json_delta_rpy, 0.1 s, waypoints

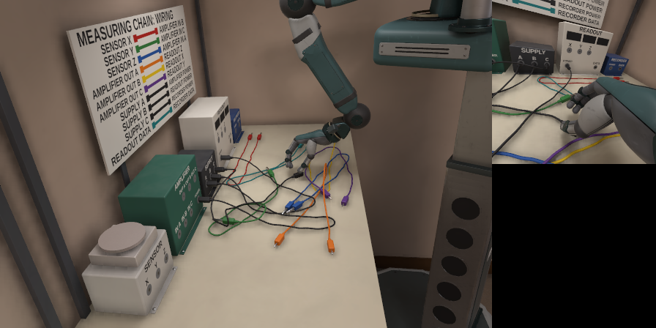R 363 190 39, 15 52 -84, 99 -9 12, 26, tips 15 26 125, 24 67 125, 7 68 126. Base. Camera -243 1036 567, 62 -65 -44, -75 -66 -9

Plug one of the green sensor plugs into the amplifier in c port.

{"arm": {"position": {"x": -4.7, "y": -6.8, "z": -22.0}, "rotation": {"roll": 0.0, "pitch": 0.0, "yaw": -0.4}, "thumb": {"thumb_x": 0.1, "thumb_y": 0.1, "thumb_z": -0.8}, "index": {"index_x": 0.1, "index_y": 0.2, "index_z": 0.0}, "middle": {"middle_x": 0.0, "middle_y": 0.2, "middle_z": 0.1}}}
